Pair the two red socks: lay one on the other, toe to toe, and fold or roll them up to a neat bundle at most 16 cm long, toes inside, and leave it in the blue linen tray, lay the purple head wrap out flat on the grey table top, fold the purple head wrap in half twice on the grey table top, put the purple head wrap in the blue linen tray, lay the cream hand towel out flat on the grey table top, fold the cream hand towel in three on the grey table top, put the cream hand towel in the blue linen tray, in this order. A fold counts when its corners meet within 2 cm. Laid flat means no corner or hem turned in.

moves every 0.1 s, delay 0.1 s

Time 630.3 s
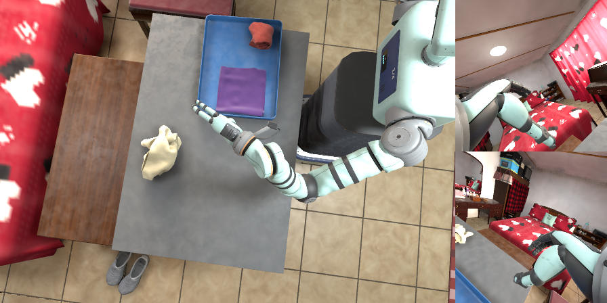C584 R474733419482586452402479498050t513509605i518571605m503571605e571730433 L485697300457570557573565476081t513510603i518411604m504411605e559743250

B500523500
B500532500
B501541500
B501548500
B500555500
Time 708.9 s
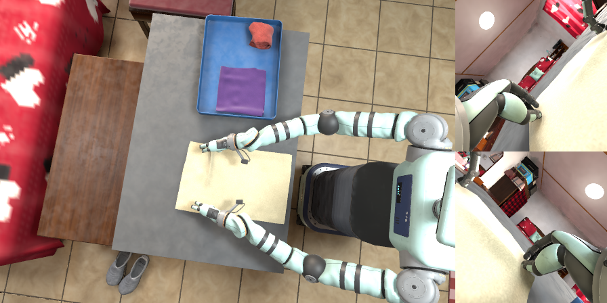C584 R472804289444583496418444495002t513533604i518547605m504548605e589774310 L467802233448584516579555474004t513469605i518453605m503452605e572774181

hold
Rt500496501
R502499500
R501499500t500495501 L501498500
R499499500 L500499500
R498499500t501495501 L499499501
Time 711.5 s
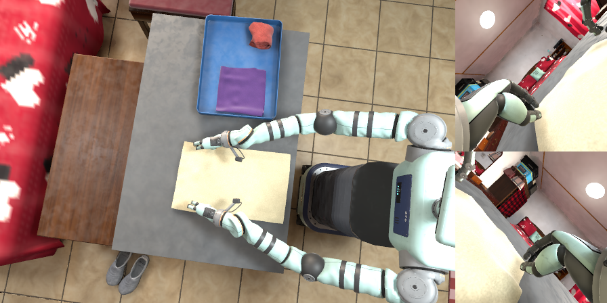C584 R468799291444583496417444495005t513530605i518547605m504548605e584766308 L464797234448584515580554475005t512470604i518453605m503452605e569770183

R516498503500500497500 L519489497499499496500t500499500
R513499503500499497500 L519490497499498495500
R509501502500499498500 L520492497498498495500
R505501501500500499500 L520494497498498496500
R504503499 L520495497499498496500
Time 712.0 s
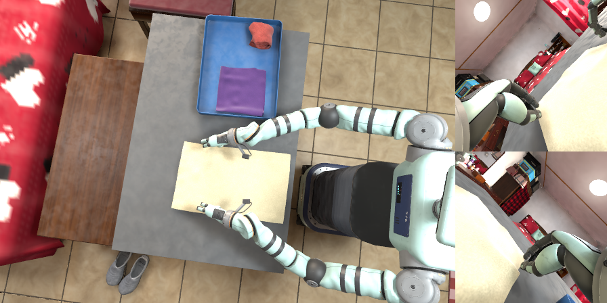C584 R474800293448585496415448494004t513531605i518547605m504548605e589771315 L475792232455588511585547476004t513469604i518452605m503452605e573776177

R503505498 L521496497499498496500
R502506499 L520497497499499497500
R502507500 L517497497500499498500
R501505500 L513498498500499498500
R501503499 L510499499e501501498
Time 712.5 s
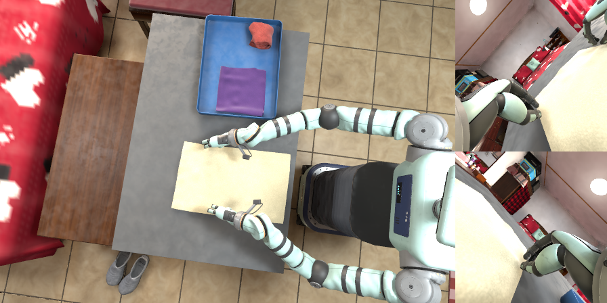C584 R474804293448585496415448494004t513531605i518547605m504548605e590773315 L485791230459591509588542478004t513469604i518452605m503452605e578782174

hold
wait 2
L501498500
hold
R502495500t501493500i500506500m500506500 L505496499t500506500i500494500m500494500
R503488500t501485499i500512500m500512500 L513494497t500512500i500488500m500489500
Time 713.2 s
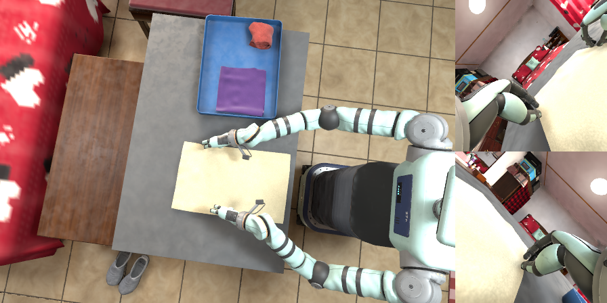C584 R474805293448585496415448494004t512531604i518547605m504548605e590773314 L486791230460591509589541478004t513469604i518452605m503452605e579783174

R508481498t500480499i500517500m500514500 L523492496500501501500t500516500i500484500m501484500
R515476497t500481500i500518501m500515501 L531490495500502502500t500518500i500482500m501483500
R522476497t500483500i500518500m500517500 L532490494500502502500t500519500i500482500m500482500
R529479495t500484500i500517500m500519500 L527491495500502502500t500519500i500482500m500482500
R533483495 L521493496t500513500i500488500m500488500
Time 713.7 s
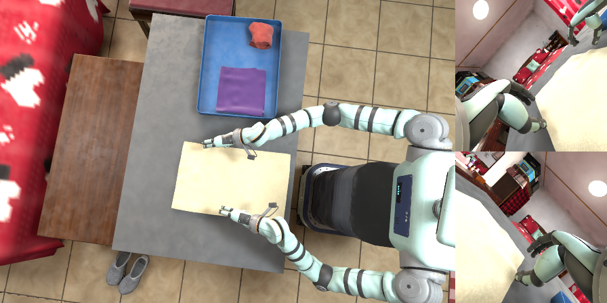C584 R480795292448585496415448494046t513509604i518569606m504567605e594776319 L499787228458590510587543476045t513489605i518431606m504432605e585789169

R534486495 L518495496501501501500e507505491
R535488495499500500500 L517495496501501501500
R536490493 L516495496500501501500
R537491492500500501500 L517496496500501501500
R537493493 L518497496500502501500
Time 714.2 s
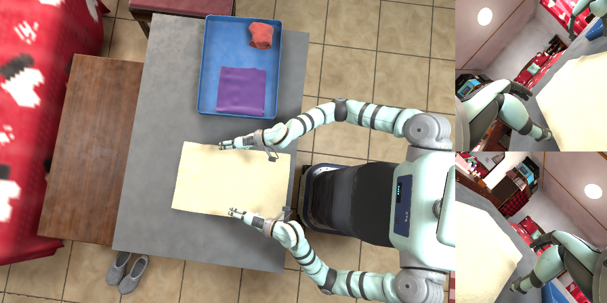C584 R499788289448585496415448495070t513498604i518580605m504580605e605785325 L509784226456589512585546475070t513502605i518420606m504420605e590793165

R537496493 L520498496
R537499494 L522499496501501501500
R537500494 L524500496501501501500
R537501493500499500500 L526502496500501501500
R536503493 L527504495500501501500
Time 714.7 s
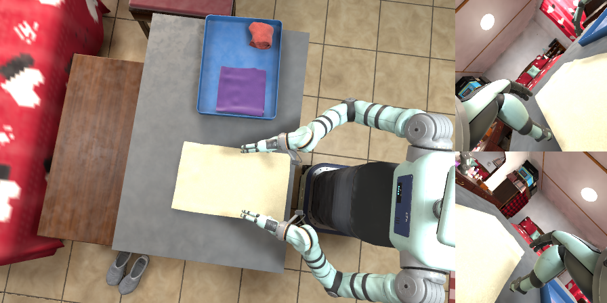C584 R519786286447585496416447495070t513498604i518580605m504581605e618793326 L520784224454588514583548473070t513502605i518420606m504420605e598797161

R536504494500500500500 L528506495500502501500
R536506494 L528507495501502502500e522506486
R536508494500499500500 L528508495
R536509494 L528509495500501501500
R536511495 L528511496500501501500
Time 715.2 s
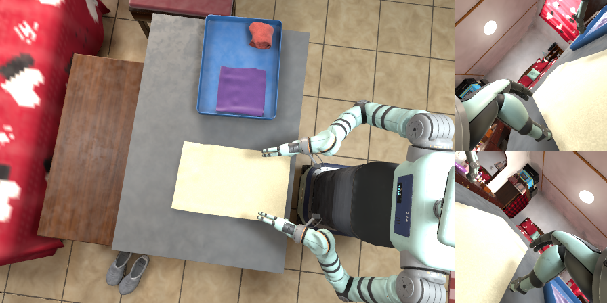C584 R539790283446584495416446494070t513498604i518580605m504581605e634800326 L535788222452586516581551471070t513502605i518420606m504420605e611802155

R534513495 L528511496501501501500
R530514495500499500500e533502503 L526511496501501501500e524501486
R524511496 L521510496500501501500
R517508497 L515507497
R510505498500500500500 L509504499
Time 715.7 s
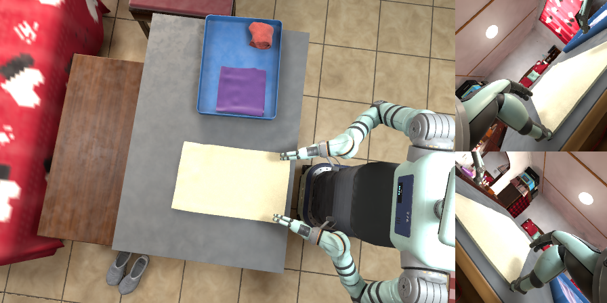C584 R556796281446584495416445493070t513498604i518580605m504581605e653803327 L549794220450585518579553470070t513502605i518420606m504420605e626803149

hold
R501499500
hold
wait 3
R500499500 L500499499
hold
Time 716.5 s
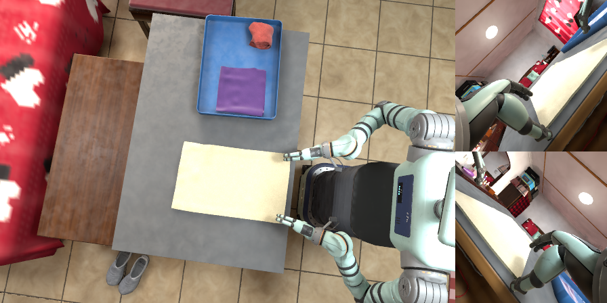C584 R559798280446584495416446493070t513498604i518580605m504581605e656803326 L551795219450585518579553470070t513502605i518420606m504420605e628804148

hold
R501499500
hold
R501499500 L501499500
R501502500 L501503500
R501506500 L501507500
R501510499 L501510500
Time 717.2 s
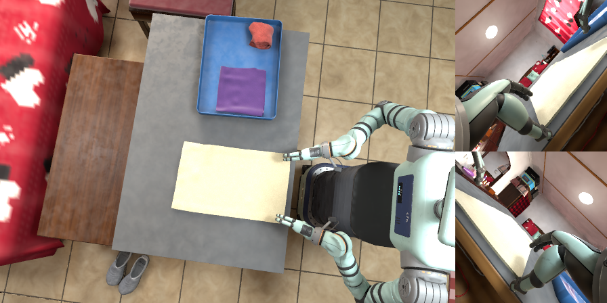C584 R558799281446584495416445493070t513498604i518580605m504581605e656803327 L551797219450585518579553470070t513502605i518420606m504420605e628804148

R501513499 L501513500
R500514500 L502514500
R500513500 L502514499
R501513500e504499502 L501513499
R501512499 L501511500
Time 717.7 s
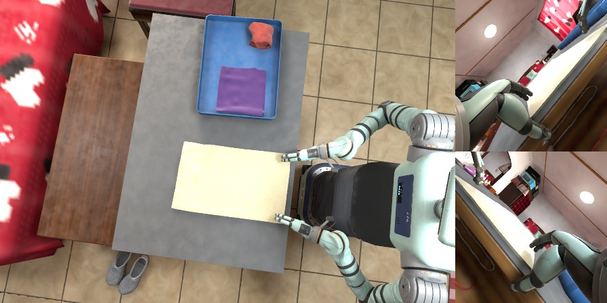C584 R558807280446584495416445493070t513498604i518580605m504581605e659803326 L552805219450585518579553470070t513502605i518420606m504420605e632803146

R501508500 L502508500
R501504500 L501505500
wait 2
R500499500
hold
R501499500 L501499500
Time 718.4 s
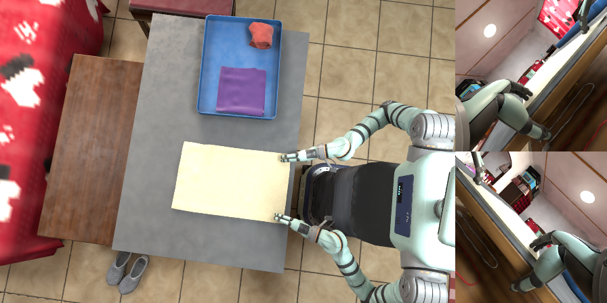C584 R558811280446584495416445493070t513498604i518580605m504581605e661803327 L552808219450585518579553470070t513502605i518419606m504420605e634803146

R503499499 L503499500
R505499499 L505500499
R508500499 L508500499
R510500498 L510500499
R510499498 L510500499
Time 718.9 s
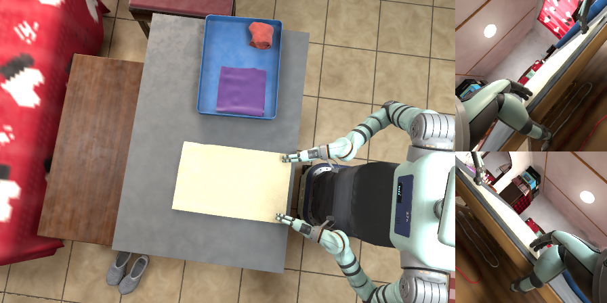C584 R560811280446584495416445493071t513498604i518581605m504582605e663802326 L554809219450585518579553470071t513502605i518419605m504419605e636803145

R509500498499500500500 L509500498i500501500
R509500498 L509500498
R510499498500500500500m499498500 L509500499i500502500
R510500499m499498501 L509500499m500502500
R509500499i500498500m499497501 L510500499500500500500
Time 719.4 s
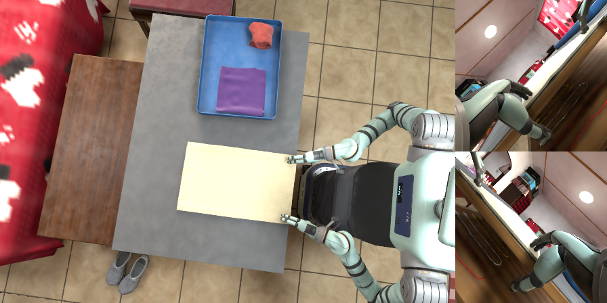C584 R566811279445584494417445494071t513498604i518582605m503582605e668802325 L559809218450585518579553470071t513502605i518418605m504418605e640803144

R509499498m500497501 L509500499
R508499498 L508500499i500503500m500503500
R506500499m501496500 L506500499
R505500499i500498501 L504500499
L503500499
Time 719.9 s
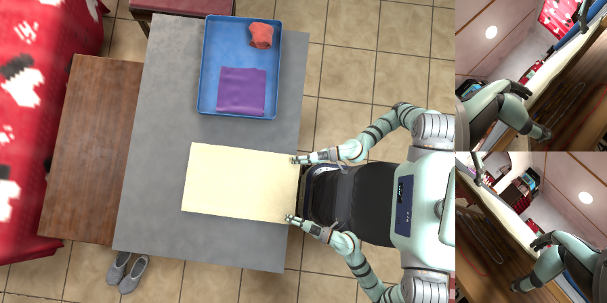C584 R569811278445583494417445494071t513498604i518581605m503582606e672801325 L563809218450585518579553470071t513502605i518419605m504418605e645803144

Lm500504501
Rm500496500 Li500503501
hold
R500500500500500500500 L500500500500500500500
R500501500500500503500m500496500 L499501500501500503500
R499501500500500507500i500498500 L499501500503500507500
R499502500499500511500 L499502500504500511500m499503500
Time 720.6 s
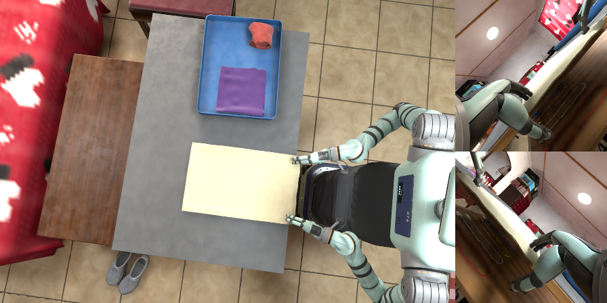C584 R570811278443582494418443494070t513498604i518580606m503581605e674801325 L563809218448583519578556471070t513502605i518420605m504419606e646802144

R498502500499500515500 L498502500505500513500
R498502500499500515500 L498502500505500514500
R499502499499500514500i500501500m500499500 L499502500505500513500i500499500e522501513
R500501499499500511500m500502500 L500501501504501510500i500498500m500499500
R500501499500500507500m500503500 L500500500503501507500m501498500
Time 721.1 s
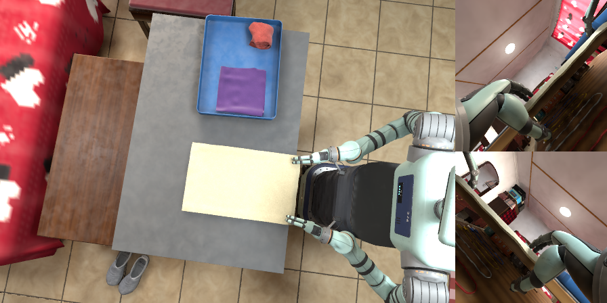C584 R568812278425565493435424495068t513498604i518579606m503578605e684802314 L562810218430567525563574476067t513502605i518422606m503422606e656802147

R500500500500500504500i500501500 L501500500502500504500m501497500
hold
hold
R498496500t500505501i500499500m500498500 L498495501t500498500i500501500m500502500
R497493500t500510501i500493500m500492500 L496493501499500500500t500493500i500506500m500508500
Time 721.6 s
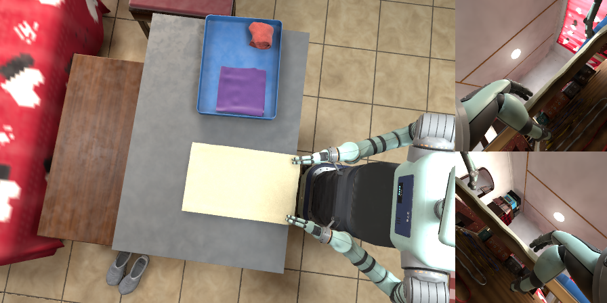C584 R567812278420560492440420495070t513498604i518581606m503580605e687802306 L562811218426561527557579478070t513502605i518420606m504419606e661802150

R496492500500500499500t500514501i500489500m500488500 L496492501t500489500i500510500m500511500
R496492500t500511500i500489500m500488500e489501517 L496492501500500499500t500489500i500510500m500512500
R496492500t500509500i500490500m500488500 L496492502500500499500t500489500i500510500m500512500
R496491500t500508500i500489500m500488500 L496491502t500490500i500511500m500512500
R497492500500500499500t500509500i500488500m500488500 L497491501t500490500i500511500m500513500
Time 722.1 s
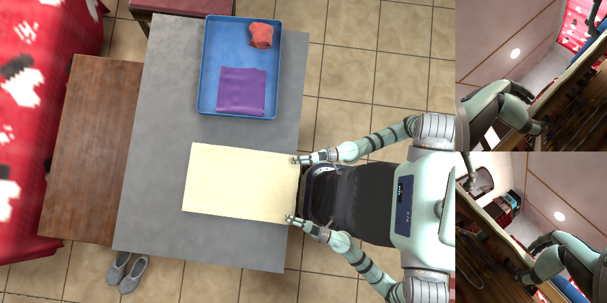C584 R565809278421561492439421496043t513512605i518568606m503567605e682803312 L559807219427562527558578478045t513490605i518431606m504433606e655803149

R497493500t500510500i500488500m500495500 L497492501t500491500i500512500m500506500
R499495500t500504500i500493500m500495500 Lt500491500i500507500m500506500
Rt500505500m500497500 L500497500499500500500t500496500i500505500
Rt500504499i500497499m500497499 L501498500i500503499m500501499
Rt500509498i500493498m500496499 Lt500496499i500506499m500503499
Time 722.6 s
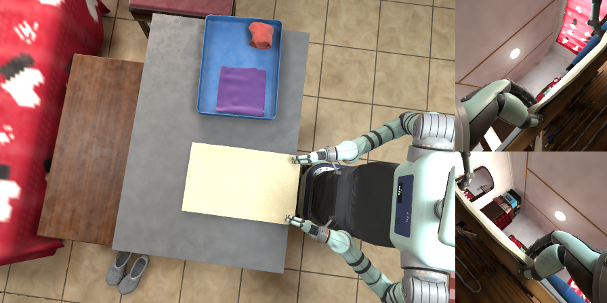C584 R563806278422562492439421496021t513522605i518554606m503555606e679803315 L557805219427563526558578477020t513477605i518445606m504445606e652803148

Rt501511497i500491498m500495499 Lt500492498i500508498m500504499
Rt501508497i500494498m500497499 Lt501492497m500504499
Rt500504499i500496499 Lt500495498
Rt500501500 Lt500497499i500501500
Rt499499501i500501501m500500501 Lt500499500i500499500m500501500
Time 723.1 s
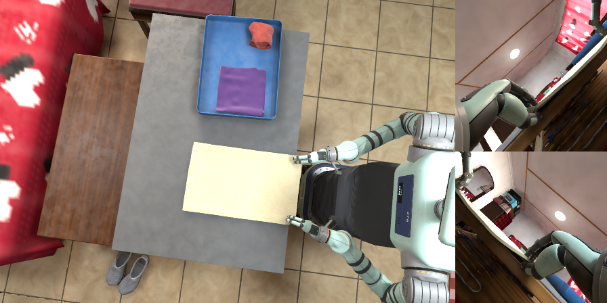C584 R564806278422562492439421496007t514529603i518547604m503550604e680803315 L558805220427563526558578477009t513473603i518453604m504448605e652803148

Rt499498501m500501501 Lt500500501
Ri500501501 Lt500501501i500498501
Rm500499500
R499497500500501499500t500503500i500498500m500498500 L499497500500500499500t500497499i500501500
R498494500500501496500t500505499i500496499m500497500 L499494500499499496500t500494498i500504499m500503499
R498492500501500493500 L499492501498499493500
R497491501501500492500t500507498i500497499m500498499 L498492501498500492500
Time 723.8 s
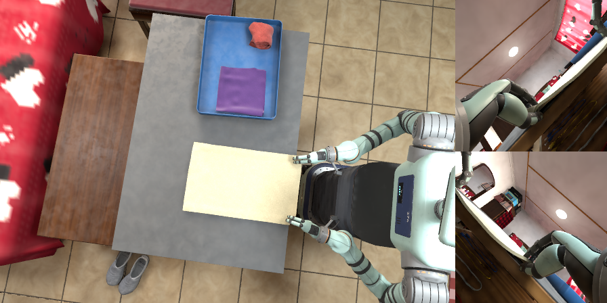C584 R563805278424565493435424496008t513527605i518546605m503549605e678803317 L557803220429566525562575477009t514473604i518453604m504449605e650804147

R498493500501500494500t500507498 L499494501498500494500
R499495499501500497500 L500496501499500497500
Rt500505498m500499500 L501497500t499499500m500501500
Rt500503499
hold
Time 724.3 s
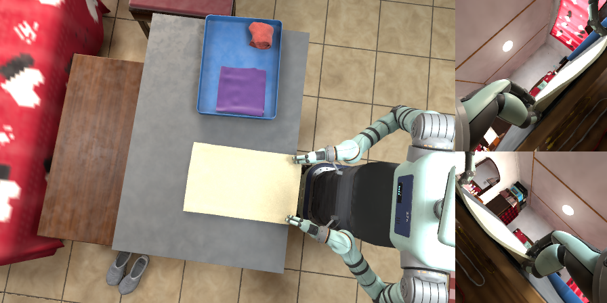C584 R562804278429571494430429495002t513531603i518545604m503547604e672803322 L557802220435572524567570475007t514471603i518454604m504449605e645804146

Rt500502500 Lt500498500
Lm500502499
hold
hold
Rt500503499
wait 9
R498494501500500498500 L497494500500500498500
R494490501499500496500 L494490501499501496500
R490486501499499494500 L490486501498501494500
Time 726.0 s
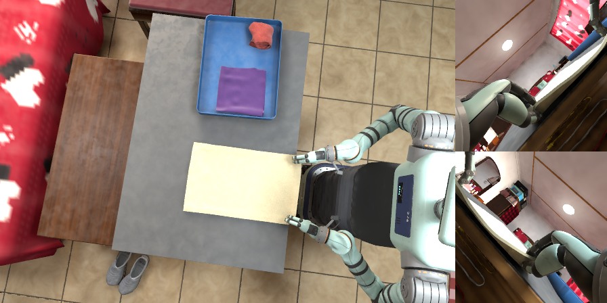C584 R562802278431572494428431495002t513532604i518546604m503547604e671803323 L556800220436573524569568475007t513471604i518454604m504450605e644804146

R488483502499499492500 L487483501498500492500
R487482502499500491500e465500506 L487481502499500492500
R487481501499500491500 L487481503499500492500
R487481501499500491500i500497499 L487481502499500491500
R486481502498500491500 L486482502498500491500e467499516
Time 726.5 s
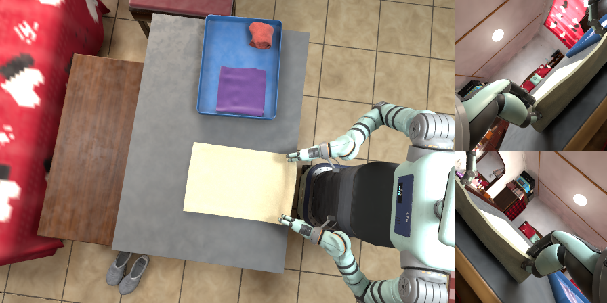C584 R555795279443582492418443496002t513532604i518545604m503547604e654803325 L548792221448582522578556473007t513471604i518454604m504450605e629805150

R485482502498500491500 L485483502498500491500
R485482502499500491500i499498500 L485483502499500490500t500497500m500502500
R485483502499500490500 L485483502499500490500
R484484502499500489500t500504499m500499500 L484484503498500490500t500496499i500502500m500503499
R483486503499500489500 L483485503498500489500
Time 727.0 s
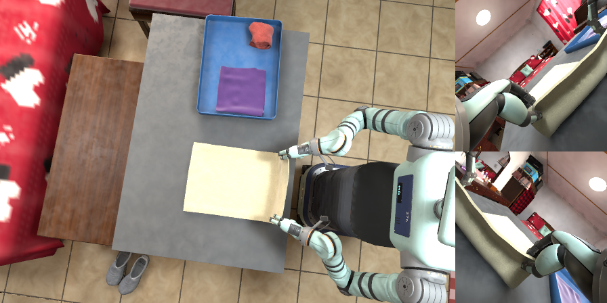C584 R546786280459591489409459497002t513531604i517545605m503547604e634802321 L540784222465591520587540471007t513471604i518454604m503449606e611803161

R482487503499501489500i500497499 L481486502498500488500t500495498i499503499m500504498
R481489502498501488500 L480489502498499488500t500494498i499504499m500503499
R480492502498500487500t501505499i500496499m500499500 L480492503498499488500t500494498m500502500e471484519
R479495503498500486500t501504499i500497499 L480495503498500487500t501492498i500505498m500502500e469480510
R479497503498500486500 L480498503498500485500t501491497i500506497m500502499e469477504
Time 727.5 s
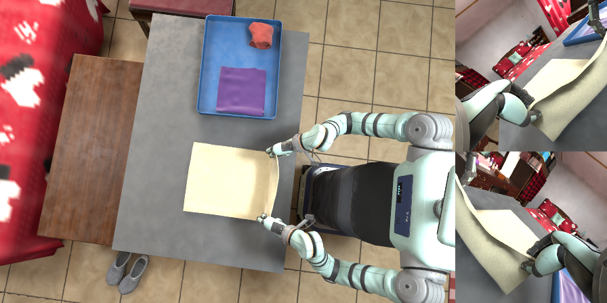C584 R536782281482597486402482498002t513531604i517544605m503546604e614796314 L529780224488598517594517471002t513469603i517455605m503453604e595797174

R480500502498500485500t501506498i500496499m500499500 L480500502498500485500m500502499
R481503503498500485500t501508498m500498500 L481503502498500485500t501491497m500502499
R482505503498500485500t501509497i500495498m500498499 L481506502498500485500i499507498
R482507503498500486500t501511496i499494497m500497499 L482508502498500486500
R483510503499501486500t501512496i499493497 L483510502498500486500
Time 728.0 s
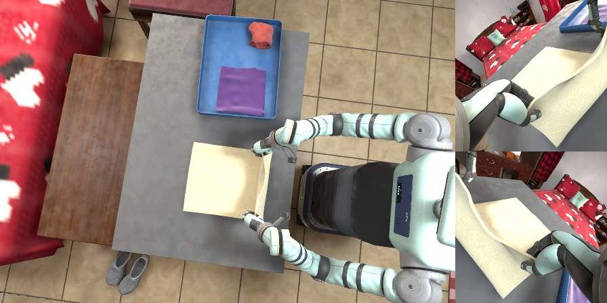C584 R526785283512598482401512498000t513531604i518544605m503545604e599785310 L518783225517598513595487470001t513469603i517455605m503454604e581785179

R484512503499501487500 L484511503498500487500m500502500
R484513502498500488500 L484512503498499487500t501490497
R485513502498500488500 L484513502498499488500
R487514502499500491500 L486513501499500492500
R488514502500500495500 L487514501499500496500i500507497m500502499
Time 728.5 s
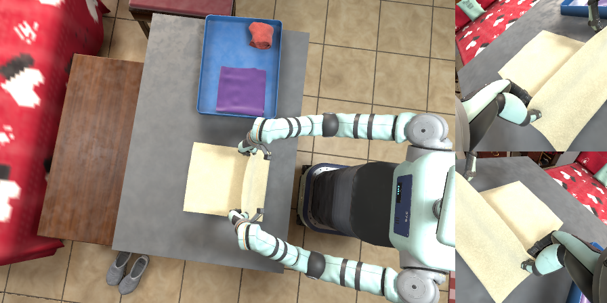C584 R518793284537591479407537497000t513532604i517544605m503544604e589774308 L508791227542590510588462471001t513469604i517456605m503455604e572774184

R488514501 L487514501t501489496
R488514501 L488514501
R489514502 L489513501
R490513502 L490512501
R493509502 L493509501
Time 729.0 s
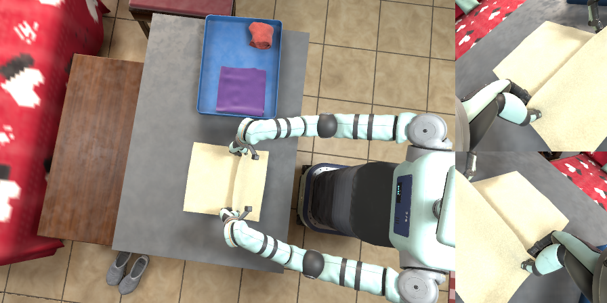C584 R510802285540589479408540497000t513532604i517544605m503544604e585768306 L501799227545589509587459471001t513469604i518456605m503455604e569768186

R497505501 L496506500
R500501500t501510497 Lt501491497i499506498m501501500
R501499500t501506498i500496499m500499500 Lt500495498i500504499
Rt501505498i500497499 Lt500496499i500503499m500500501
hold
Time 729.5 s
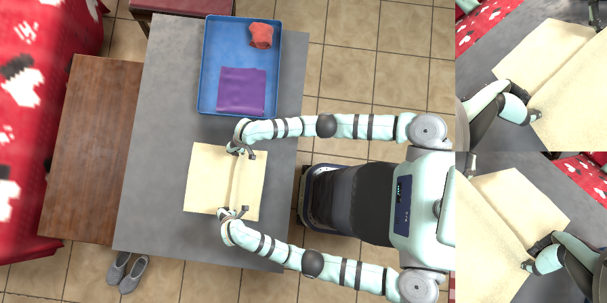C584 R508805285539590479408539497000t513531604i518544605m503544605e584767305 L499802228544589509587460472001t513470604i518456605m504455604e568766187

hold
hold
R503498499
L503498500
hold
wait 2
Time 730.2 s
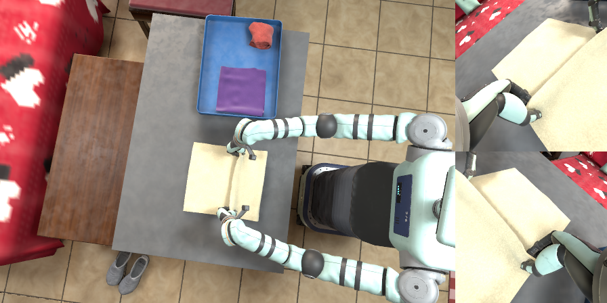C584 R509805285539590479408539497000t513531604i518544605m503544605e585767305 L499802228544589509587460472002t513470604i518456605m503455605e568766187

R499495500499501502500t500503499i500499500m500502500 L499495500t500498499i500501500m500499500
R497493501499501504500t500493500i500510501m500511501 L497493500501499502500t500507501i500490502m500489501
R496493501500500505500t500482501i500518501m500521501 L496493500501499505500t500518501i500479501m500481501
R495494500501500506500t500479500i500520500m500518500 L495494501501500507500t500521500i500477500m500479500
R493495501502500507500i500518500m500516500 L494496501501500507500i500483499m500485500
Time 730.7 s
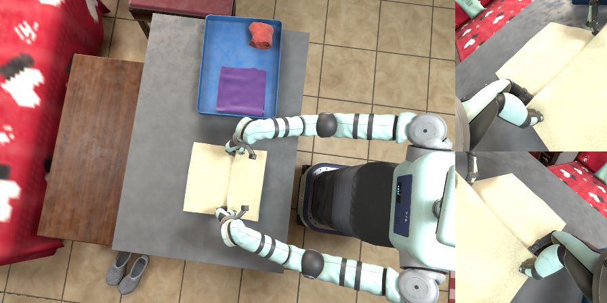C584 R506803285533592478406534498023t513521605i518555606m503558606e585767306 L497800228540591510589464472024t513479605i518443607m503442606e568766187

R492497502501500507500 L493497500501500507500m500492499
R494497501501500507500 L493497500501500507500t500503500
R496495501501500508500 L495495501501500507500
R498491501501500508500 L498492500501500508500
R500488500501500507500 L500489500501500507500
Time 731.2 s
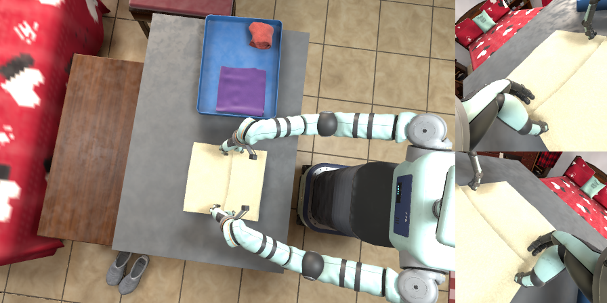C584 R501801286520596481402520498047t513510604i518569606m503569606e586769307 L492798229527596512593477471048t513491605i518430606m503431605e568767185

R501487499501500506500 L502487499501500506500
R503487499501500506500 L503487499501500506500
R504489499500500505500 L503489500501500505500
R503492500500500503500 L504492500501500503500
R502496500
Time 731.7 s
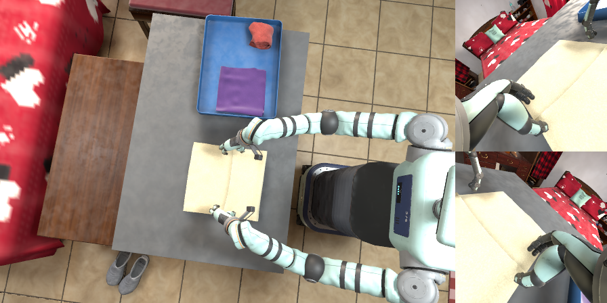C584 R501795286510598482400509499048t513509604i518569606m503570606e588772309 L492793229516598513595488471048t513491605i518430606m503431605e570771182

R502498500
hold
hold
R506497499502499501500t500498501i500502500m500502500 L506498498498501501500t500502500i500498500m500497500
R512497499504498501500t500492501i500508500m500508500 L512498497497502502500t500508500i500492500m500492500
R517498499505498501500t500489501i500511500m500511500 L517498497496503503500t500511500i500489500m500489500
